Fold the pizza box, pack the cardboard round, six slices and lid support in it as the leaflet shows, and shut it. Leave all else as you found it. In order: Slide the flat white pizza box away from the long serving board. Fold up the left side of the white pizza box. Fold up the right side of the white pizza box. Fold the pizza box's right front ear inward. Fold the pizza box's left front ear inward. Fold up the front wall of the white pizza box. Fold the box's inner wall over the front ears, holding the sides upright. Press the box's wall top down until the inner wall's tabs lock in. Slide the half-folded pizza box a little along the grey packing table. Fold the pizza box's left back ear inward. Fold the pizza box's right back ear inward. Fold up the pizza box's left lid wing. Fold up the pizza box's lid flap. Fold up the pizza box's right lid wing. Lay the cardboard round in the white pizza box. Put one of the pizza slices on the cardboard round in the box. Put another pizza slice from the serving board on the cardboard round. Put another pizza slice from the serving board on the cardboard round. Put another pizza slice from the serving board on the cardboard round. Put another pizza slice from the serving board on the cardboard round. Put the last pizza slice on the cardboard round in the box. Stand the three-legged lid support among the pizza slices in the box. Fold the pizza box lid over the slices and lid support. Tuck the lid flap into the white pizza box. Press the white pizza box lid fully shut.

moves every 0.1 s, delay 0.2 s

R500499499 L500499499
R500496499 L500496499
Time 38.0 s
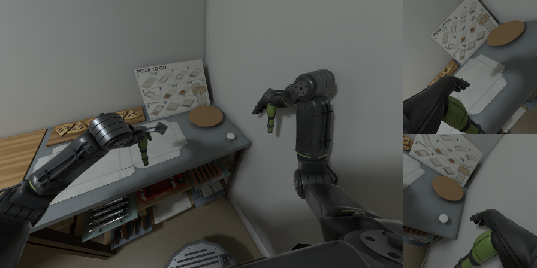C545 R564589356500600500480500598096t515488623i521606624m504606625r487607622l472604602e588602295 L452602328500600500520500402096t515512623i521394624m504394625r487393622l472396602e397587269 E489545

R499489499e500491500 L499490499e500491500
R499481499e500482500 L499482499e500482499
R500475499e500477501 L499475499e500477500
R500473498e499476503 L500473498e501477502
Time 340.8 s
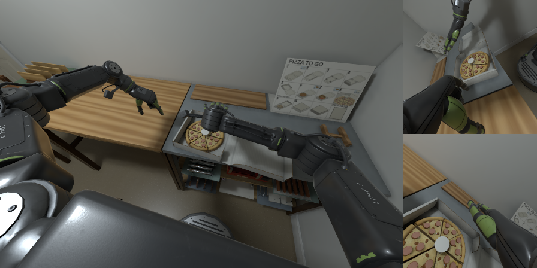C553 R516621357505598520521479595020t557600579i527637604m504631619r484630610l461615593e578577288 L442619369500600500400500501057t515502625i515404626m506456574r490460566l479461560e397555303 E517553

Rt484489505r503461445l510449453
Rt491494502i500492503l506486461
Rt496497500m500500494l504500487
R501499498t499497502r500501494l501501495
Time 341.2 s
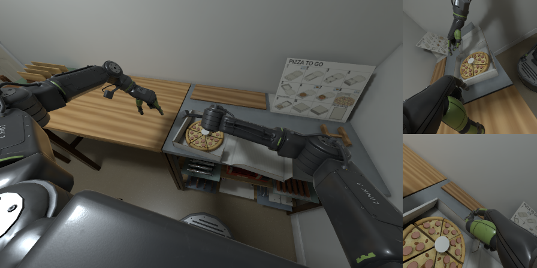C553 R516621357505598520521479595000t535581594i529613620m505540567r490536568l477536564e578577288 L442619369500600500400500501057t515502625i515404626m506456574r490460566l479461560e397555303 E517553

R510501484503500499500t500498500r500500498 L511505495500502501500
R522504465507499499500r500500498 L526514489500505503500
R531506454509498499500r500500498 L531520486501505504500
R533507451509498498500t499500500e540509476 L528523488501504503500
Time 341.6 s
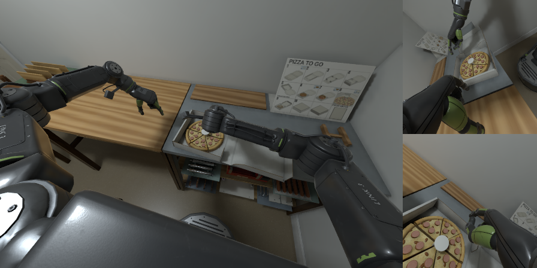C553 R519622352506597523521476595000t533578595i529610621m505540564r490537561l478537555e586580285 L446621368499600500400499503057t515502625i515404626m506456574r490460566l479461560e399555304 E517553

R531506452509499498500e536507475 L521524491500502502500
R529505454509499498500e533507473 L514524494500501501500
R530507454509499498500e533507470 L511523496
R531508453510498498500e532507466 L511523495
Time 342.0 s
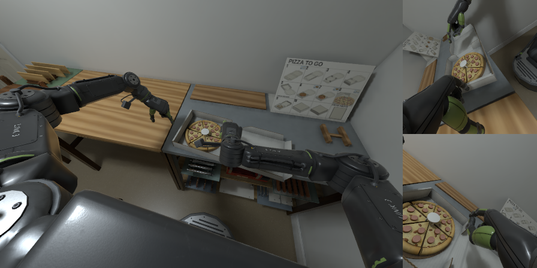C553 R532624333507592538518462591000t532578594i529610621m505540564r490537559l478537555e601584274 L455632364495600500401495508057t515502625i515404626m506456574r490460566l479461560e401559307 E517553

R532508453510498498500e531505463 L508515496
R532508453509499498500e529503461
R532508453509499498500e527501459
R531509455510499498500 L500499499
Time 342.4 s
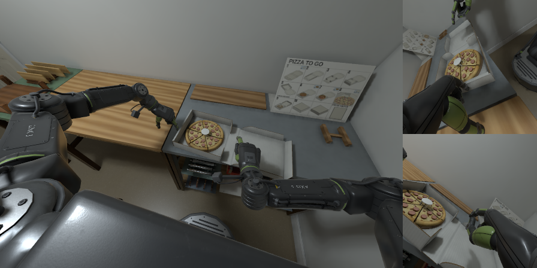C553 R546627313508585551514448584000t532578594i529610621m505540564r490537559l478537555e616586258 L459640363495600500401495509057t515502625i515404626m506456574r490460566l479461560e403562308 E517553

R532513458511499498500e522503448
R535518462513500497500e519503443
R537524468515501497500e512503449
R538531473516501497500e504505461
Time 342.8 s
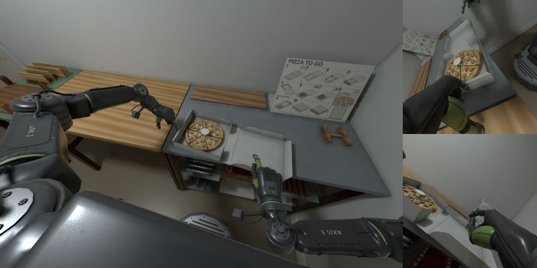C553 R560632295510576564511435575000t532578594i529610621m505540564r490537559l478537555e626587236 L459640363495600500401495509057t515502625i515404626m506456574r490460566l479461560e403562308 E517553

R538535478517501497500e498510473
R538536481517501497500e493516480 L500499499
R532539488515501497500e486524487
R523542496513501498500
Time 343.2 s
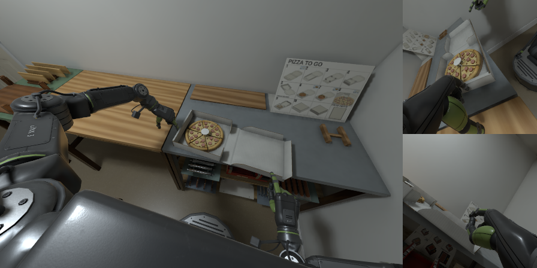C553 R577645285514557581509418556000t532578594i529610621m505540564r490537559l478537555e625591222 L459640363495600500401495509057t515502625i515404626m506456574r490460566l479461560e403562309 E517553

R514543504512501498500
R507542510510501498500e466538505
R505532515506501498500e471529504
R507520519503501499500
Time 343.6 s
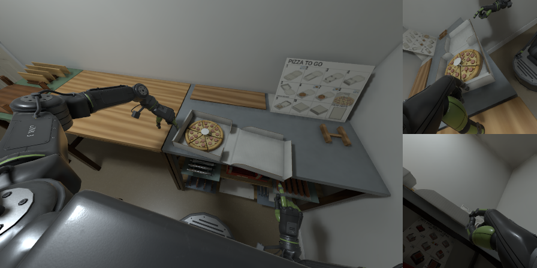C553 R586663285515538591507408538000t532578594i529610621m505540564r490537559l478537555e613606223 L459640363495600500401495509057t515502625i515404626m506456574r490460566l479461560e403562309 E517553

R510509523
R510502524
R507493518
R501485510
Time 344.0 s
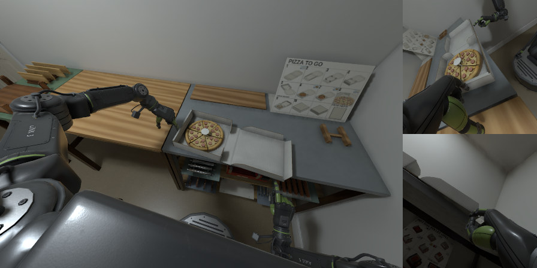C553 R590671294516534593506406533000t532578594i529610621m505540564r490537559l478537555e608611227 L459640363495600500401495509057t515502625i515404626m506456574r490460566l479461560e403562309 E517553

R494480506499500500500
R487477506498500500500i500499501
R481477506496500500500
R477478508495500501500i500500501e509490505
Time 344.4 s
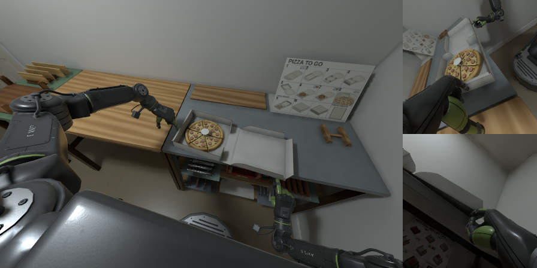C553 R589665299517535592506406535000t532578594i529609621m505540564r490537559l478537555e613606227 L459640363495600500401495509057t515502625i515404626m506456574r490460566l479461560e403562308 E517553

R473483509495499501500i500501500e503495508
R471489510496499501500i500502499e498500508
R470492509496498501500e495504508
R470492509496498501500i501502499e495504509
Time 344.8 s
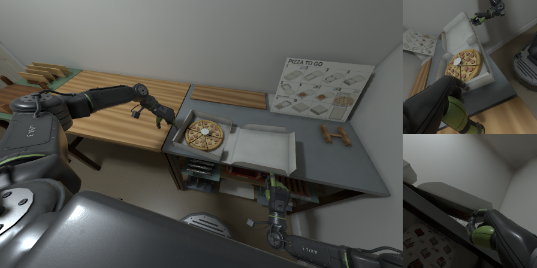C553 R576657304516543589507410543000t532578594i528608622m505540564r490537559l478537555e615604229 L459640363495600500401495509057t515502625i515404626m506456574r490460566l479461560e403562309 E517553

R470492509496498501500i501502499e494504510
R469492508495497501500i501502499
R471492508494496501500i501502499
R473493508493495500500 Li500499499
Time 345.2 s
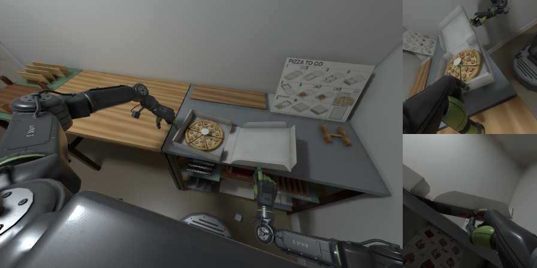C553 R565654307513549586507413548000t532578594i528609622m505540564r490537559l478537555e612606233 L459640363495600500401495509056t515502625i515405626m506456574r490460566l479461560e403562308 E517553

R474494509492494500500
R475494509491493501500 Li500497499
R478494510490491501500e503491514
R482495511489489500500e508485516
